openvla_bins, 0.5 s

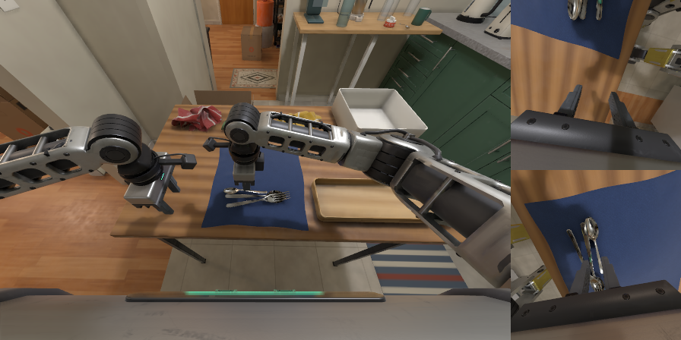R -25 35 492, 0 59 81, 1 -81 59, 22. L -213 75 432, 0 58 81, -1 81 -58, 50. Base. Head 0 54. Camera 1338, 0 -58 -81

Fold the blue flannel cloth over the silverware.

170 148 109 129 128 128 92 174 140 132 128 128 128 116 128 128 128 128 128
